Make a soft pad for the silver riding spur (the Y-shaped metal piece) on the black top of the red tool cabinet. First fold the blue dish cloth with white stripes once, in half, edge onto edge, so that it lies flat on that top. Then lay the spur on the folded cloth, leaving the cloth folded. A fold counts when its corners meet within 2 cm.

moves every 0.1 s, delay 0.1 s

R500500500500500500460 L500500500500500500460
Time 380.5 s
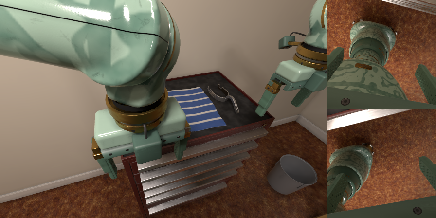C543 R576566322500600501596500529110e630533277 L494566283500600499595500530110e423499272

R498498505500496500460 L500498507502504499460
R496496514501490501460 L499495518505511497460
R494494521501486502460 L499493526507515496460
R493494523501485502469 L499493528507517496460
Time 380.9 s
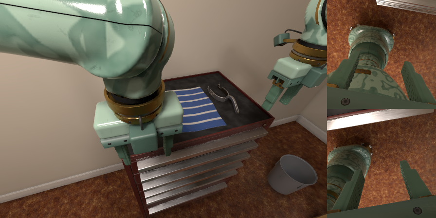C543 R575565327499600501591501541030e628530280 L493565289504600505598495517035e421502273

R494494523502485501500 L500492528507517496500
R494494522502485502500 L500492528507517495500
R494493522501485502500 L500493528508517495500
R493493522501485502500 L500493528508516495500
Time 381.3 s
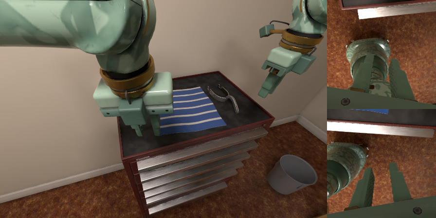C543 R572563337496600502580503560024e624525286 L493562301513598513599488491024e416509276

R493494522502486501500 L500492527508516496500
R494494522502486502500 L500492527508516496500e495523507
R494493522502485502500e489497514 L500492527507516496500
R494494522502485502500 L500493527507516495500
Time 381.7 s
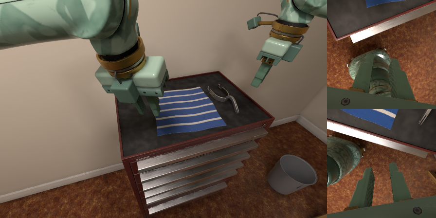C543 R569560346492600502565503576024e619522292 L493559313523595519593484466024e414519279

R494495522501485501500 L500493527508517495500
R494493522501485501500 L500492527508517496500
R493493521502485501500 L500492526508516496500
R494494521502485502500 L501492526508516495500
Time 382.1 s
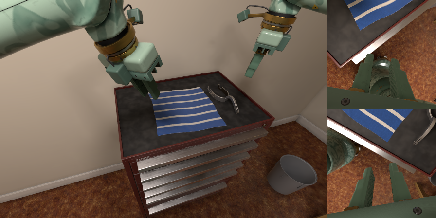C543 R566558356490599501546503589024e613520298 L493556325534591522580484442024e414527280

R494494522501486502500 L501492525508516495500
R494494522501486502500 L500492526508517496500
R494493522502485501500 L500492526507517496500
R494493521502485501500 L501492525507516496500
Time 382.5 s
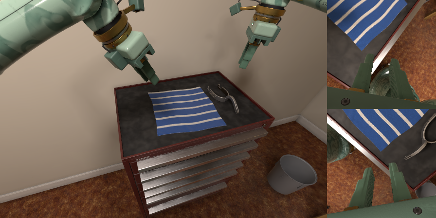C543 R563555366487599500525503597024e606519304 L494552336546586521562486423024e417534283

R494493522502485501500 L500491525508516495500
R494493522502485501500 L500492525508516495500
R493493522502486501500 L500492526508516496500
R494493521501486502500 L500492525508516496500
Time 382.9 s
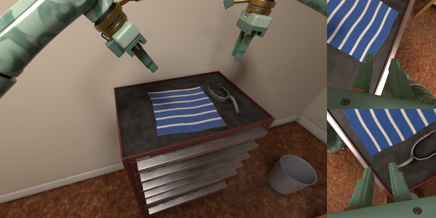C543 R560553375485599499503502600024e595519311 L494549347556581518541491409024e424536285

R494493521501485501500 L500491525508517496500
R494493521502485501500 L500491525508516496500
R495494516502489501500 L501494518506512497500
L502497507503505498500
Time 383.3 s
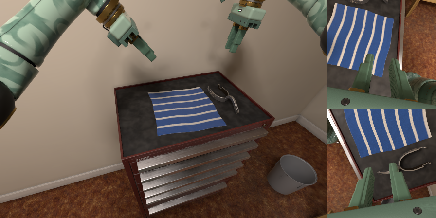C543 R557551383482598496482500598024e580518317 L493546357564576511519499402024e438531287

hold
L500498499
hold
hold
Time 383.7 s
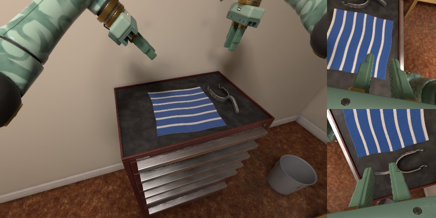C543 R557551384483598497482500598024e579518317 L493546358565575512518500402024e438531287

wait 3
L500499499
hold
hold
R500500499
R500503500e499503501 L500502500e501504501
R500508500e500510503 L500507500e501512503
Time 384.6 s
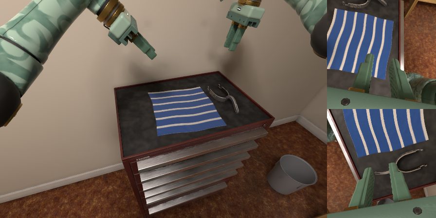C543 R557551384483598497482500598024e579518317 L493546358565575512518500402024e438531287

R499513500e503518504 L500513500e499519504
R500517500499500500500e506521504 L500517501e496523505
R500521500e508524504 L499521500e494528506
R499524500e509527504 L499525500e494531506
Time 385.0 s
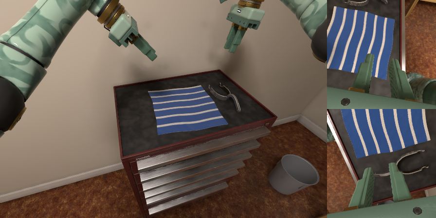C543 R558552382483598496482501598024e582522317 L494547356565575512518500402024e437536287

R499519500e508522503 L499519500e494525506
R500518499e507521503 L500518499e495524506
R500516499e506519503 L500515499e495521506
R500518500e506521503 L500517500e495522506
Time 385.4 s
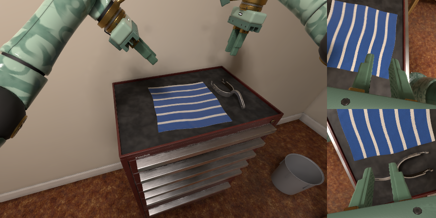C543 R559553380483598496482501598024e587524316 L495549353565575512518500402024e435540286

R500518500e506521503 L500517500e495523506
R500518499e506521503 L500519499499500500500e494524506
R499517499e506520504 L500518499e494523507
R500519500e506522504 L500519499e493525507
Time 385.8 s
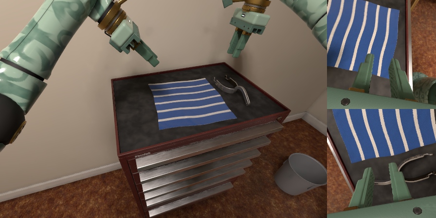C543 R560553376483598496482501598024e591525313 L496548350565576511518499402024e434541285

R500522500e506524504 L500521500e493527507
R500521499e507523504 L500521500e493527507
R499521499e506523504 L500521499e492527507
R500520499e506523504 L500520499e492525507
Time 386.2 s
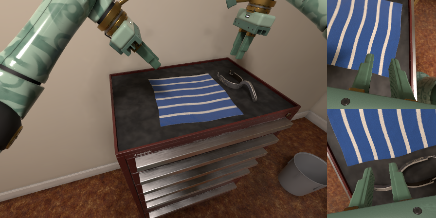C543 R561553372483598496482501598024e595525310 L497548346565576511518499402024e432543284

R500519499e505522504 L500519500e493524507
R500519499e505521504 L500519499e493524507
R500520499e505521504 L500519499e492524507
R500520499e505522504 L500519499e492524508
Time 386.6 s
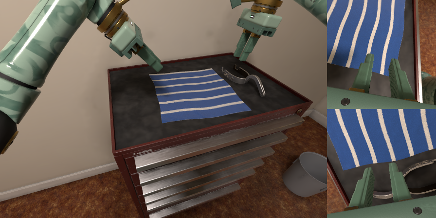C543 R562552368483598496482501598024e599526307 L499548341565576511518499402024e430545283

R500521499e505523504 L500521499e491525508
R500521499e505523504 L500521499e491524508
R500520499e505522504 L500520499e492523508
R500519499e505522504 L500519499e492522508
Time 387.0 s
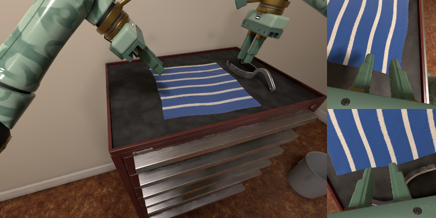C543 R564552362483598496482501598024e604526304 L500547336565576511518499402024e428545281

R500519499e505522504 L500519499e491522508
R500520499e505522504 L500519498e490522508
R500518498e505522504 L500518498e490520508
R500514498e504520504 L500514498501500500500e491517508
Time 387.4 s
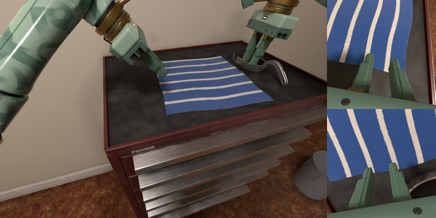C543 R566551357483599496482501598024e608526300 L502545330565576511518499402024e426544279

R500509498e503514502 L501509498e493511507
R500504498e502507501 Le495504504
R500500498 L501500498
L500499498
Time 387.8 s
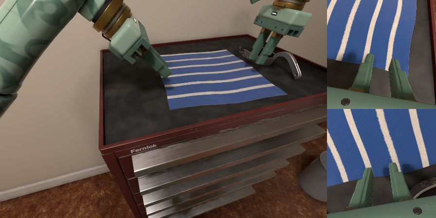C543 R567547353483599496482500598024e610523297 L503542326565575512518500402024e425540277

hold
hold
hold
R501500504501500500500 L501503513
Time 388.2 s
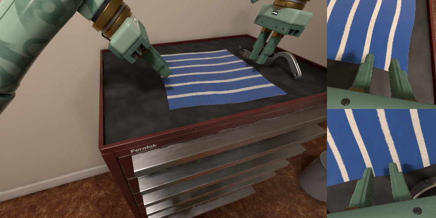C543 R567547353483598496482501598024e610523297 L503542326565575512518500402024e425541277

R502500509 L503505529
R502501512 L505507538500501500500
R501501512 L505507539
R501500510 L504506535501500500500
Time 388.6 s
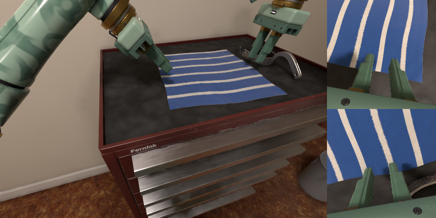C543 R568548357483598497482500598024e607523299 L504545339565575511517499402024e436537280

R501499509 L504505529
R501499506 L502503517
hold
hold
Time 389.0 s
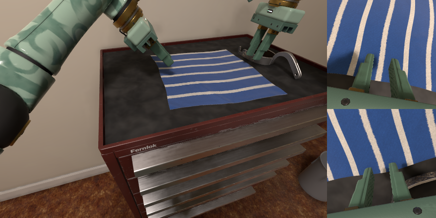C543 R568548360483598497482500598024e604522301 L505547349565575511517499402024e445532280

hold
R500500499
hold
R498503499 L500505499500500501500
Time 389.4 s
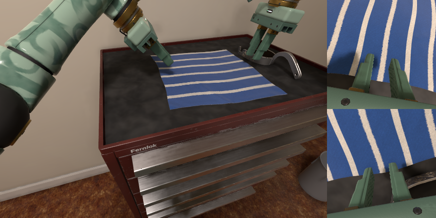C543 R568548360483598497482500598024e605523301 L505547349565575512518500402024e445532280

R495511501501499498500 L499514500500499502500
R494516502501499497500 L498519500500499503500
R495516501500499497500 L498518500500499503500
R497513499 L499514499
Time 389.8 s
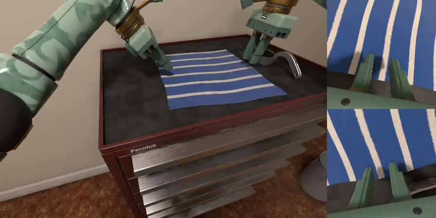C543 R566553361486599498481500598024e604525302 L505553349562577512519500402024e444537280

R499511499 L499511499
R500508499501500500494 L499507499500500500493
R501504499500500501500 L500504500500500499500
R500504500499500502492 L500504501499500499492
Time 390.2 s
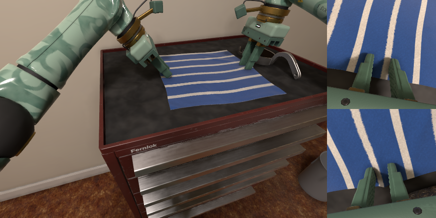C543 R565556361487599499481499598018e605527302 L504556349562578513519501402018e442539281

R500504501499500502500 L500504501500500499500
R501504501499500502497 L500504501500500499497
L500504501500500499500
R501504500500500501495 L500504501500500499495
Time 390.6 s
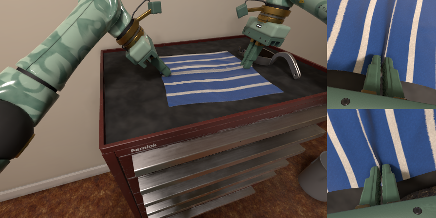C543 R565556361484599497481499598005e605528302 L505556349564576513519500402006e442540281

R500504500500500501500
hold
hold
hold
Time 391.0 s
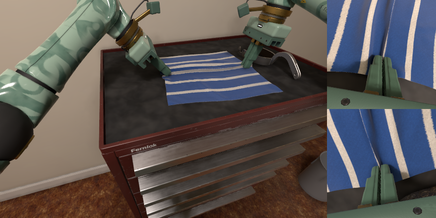C543 R565556361483598498481499598002e606528302 L505556349565575513519501402002e441541281

hold
R498496502 L497496503
R494486504500500500500 L493486505500500501500
R491473507505500501500 L490473506505500502500
R489463508511500502500 L488463506511500502500
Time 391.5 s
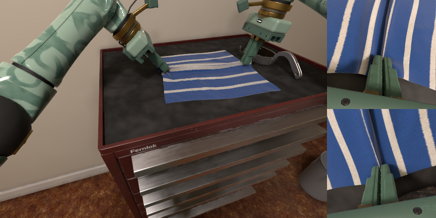C543 R563550362482598500481497598002e603524302 L502550350564575515519503402002e442536280

R487459510515500502500 L486459508515500503500
R486458512517500503500 L485458511517500503500
R486457512518500503500 L485457511518500503500
R486456511518500503500 L485456510518500504500
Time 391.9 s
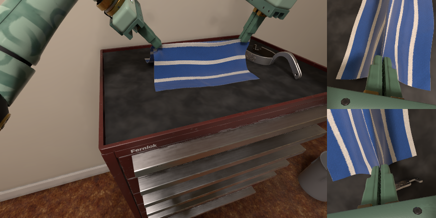C543 R557533367478595522482473595002e601520302 L496533355561573532518527405002e438528279

R487459510517500503500 L486460509517499503500
R490466509515500503500 L489467508514499503500
R494480505509500502500 L493480505508500502500
R498492501
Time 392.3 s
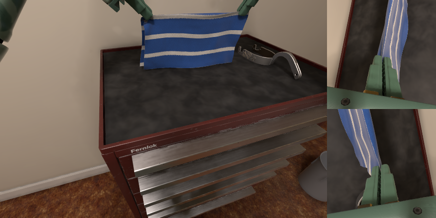C543 R553519371474588540483455587002e599517303 L491519358558568545516545412002e437522278

L500499500501500500500
hold
hold
hold
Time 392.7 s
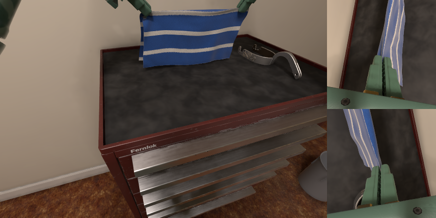C543 R553519371474587541483454587002e599517302 L491519359558567546516546413002e437522278

hold
L499500499
hold
hold
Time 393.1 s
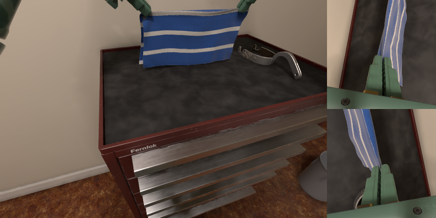C543 R553519371474588541483454587002e599517302 L491519359558567546516546413002e436523278

hold
hold
R501500497 L500500497
R503502486 L502501486e485508499
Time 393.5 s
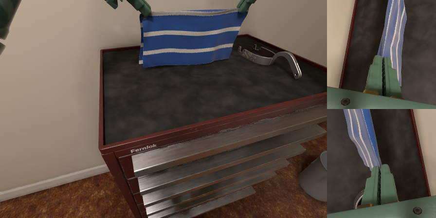C543 R553519371474588541483454587002e600517302 L491519358558567546516546413002e436523278

R505504475501500500500 L504504475501499500500e473515498
R506509467 L505509467
R506515465 L506515465501501500500
R506522465500500500500 L506522465
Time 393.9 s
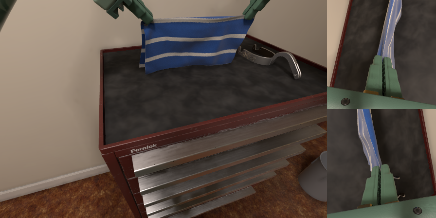C543 R555523359474587542483453587002e610521296 L494523347558566548517547414002e424531277

R506527465 L506528464500501501500
R506532466500499500500 L506533465
R506536468500499501500 L506536468500500501500
R506538471 L505538471
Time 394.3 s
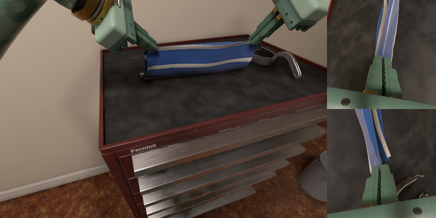C543 R558536345474586543483452586002e622529286 L496537332557566548517548414002e415542274

R505536473500500500500 L505537474500501500500
R504532475 L504533476501501500500
R504525478 L504526478
R504518480500499500500 L504518480
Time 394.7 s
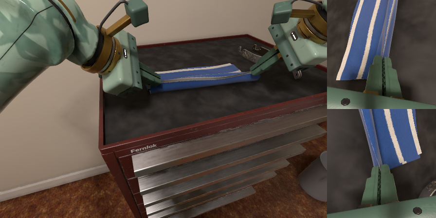C543 R560550335474586544484451586002e630534276 L498550322558565549517549414002e410552270

R504512482 L503512483
R503507484 L502506485
R502503487499500500518 L502503487499500500518
R501499491495500499500 L502500491495500499500e501498501
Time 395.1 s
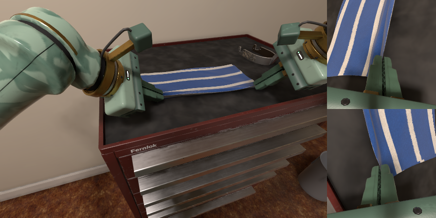C543 R561554328474586543483452586005e633535270 L499554316558566548517548414019e409554269

R501497494490500498500 L501497494490500499500e503494503
R501498495487500498500 L501497495487500498500e503491503
R501499495486500498500 L501498495486500497500
R501501494486500497500 L501501495486500497500
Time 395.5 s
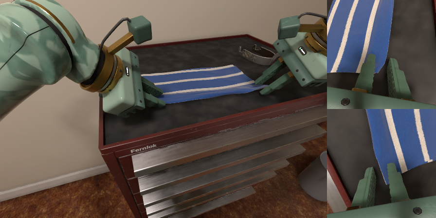C543 R561553326476593528482467593020e630534276 L500554314560571537518533407020e409552270

R501503494486500497500 L501504495485501497500
R501506495485500497500 L501506495485501497500
R500506496486500497500 L501506496487500498500
R500504497492500498500 L500504498492500499500
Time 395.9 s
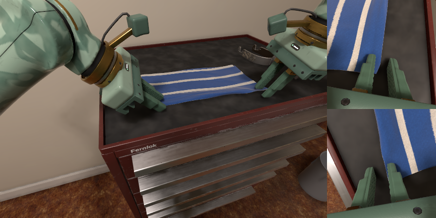C543 R562556324480598508481488597020e626533282 L500556312563575521519512402020e410550271

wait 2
R500500499500500500500
hold
R500499500 L500499499500500500510
R501489501500501500500 L500490499
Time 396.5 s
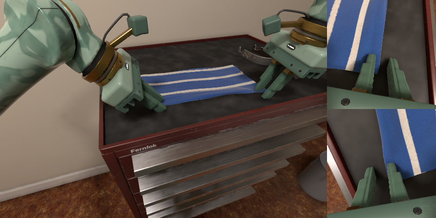C543 R562556324481598506481491598020e625533282 L500556312563575519519509402020e410550271

R503478503500503501530 L498479499
R504475505500508501500 L490469500501500501500
R504478506500514502500 L481465501502500501500
R505480507501517502500 L471466503502500501500
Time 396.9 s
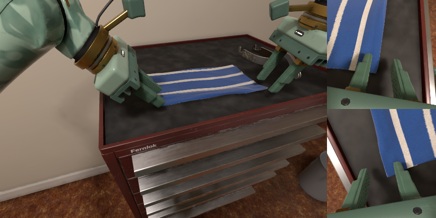C543 R563548326480598507489491599050e624530284 L497546313563575520519510402030e408542271

R507481508501518502500 L465471504503500500500
R508483510501518503500 L460474505503500500500
R509485513500518503500 L459477504503500501500
R511488514500518502500 L464481504502500501500
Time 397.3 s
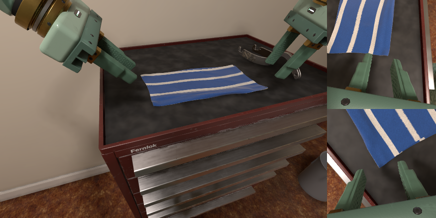C543 R566540330479597513516490598050e624527284 L482534315563575523519514403030e400535266

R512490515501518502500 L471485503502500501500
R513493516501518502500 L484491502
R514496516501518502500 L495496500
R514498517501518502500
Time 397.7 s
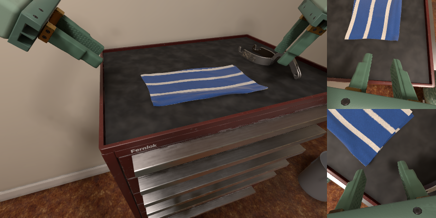C543 R571537337480596518542491590050e623526284 L472529316562575524519516403030e397533263

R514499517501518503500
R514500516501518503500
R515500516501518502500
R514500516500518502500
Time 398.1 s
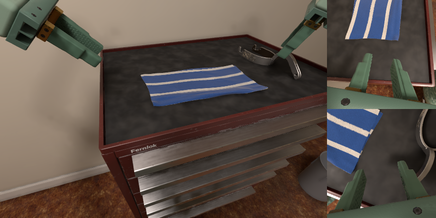C543 R577536345482595524565493576050e623526284 L472529316562575524519516403030e397533263

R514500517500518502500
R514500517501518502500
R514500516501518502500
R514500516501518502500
